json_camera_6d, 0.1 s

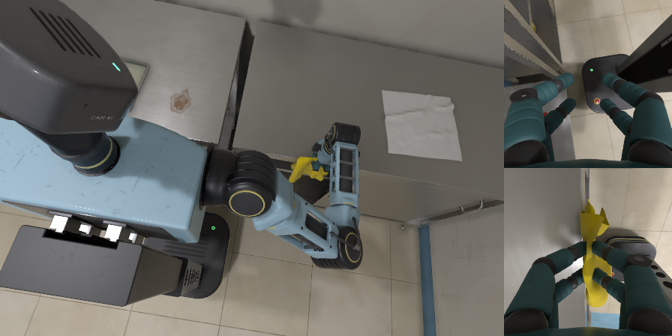R 231 -25 987, -9 28 95, -15 94 -29, 0, tips 18 -5 131, 19 10 131, -19 10 127, -19 -6 127. L -332 13 965, 47 47 75, -32 88 -35, 31, tips 19 24 131, 19 -24 131, -19 -24 131, -19 24 131. Camera 1822, 9 -35 -93
{"right": {"position": [0.231, -0.025, 0.987], "rotation": [0.984, 0.173, 0.037, -0.155, 0.943, -0.294], "gripper": 0.000, "thumb": [0.018, -0.005, 0.131], "index": [0.019, 0.010, 0.131], "middle": [-0.019, 0.010, 0.127], "ring": [-0.019, -0.006, 0.127]}, "left": {"position": [-0.332, 0.013, 0.965], "rotation": [0.823, 0.076, -0.564, -0.321, 0.880, -0.351], "gripper": 0.031, "thumb": [0.019, 0.024, 0.131], "index": [0.019, -0.024, 0.131], "middle": [-0.019, -0.024, 0.131], "ring": [-0.019, 0.024, 0.131]}}

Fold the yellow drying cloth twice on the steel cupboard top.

{"right": {"position": [0.237, -0.058, 1.003], "rotation": [0.984, 0.172, 0.036, -0.152, 0.939, -0.310], "gripper": 0.000, "thumb": [0.018, 0.015, 0.119], "index": [0.019, -0.019, 0.113], "middle": [-0.019, -0.007, 0.118], "ring": [-0.019, 0.010, 0.117]}, "left": {"position": [-0.332, 0.013, 0.965], "rotation": [0.822, 0.075, -0.565, -0.322, 0.879, -0.351], "gripper": 0.032, "thumb": [0.019, 0.024, 0.131], "index": [0.019, -0.024, 0.131], "middle": [-0.019, -0.024, 0.132], "ring": [-0.019, 0.024, 0.132]}}
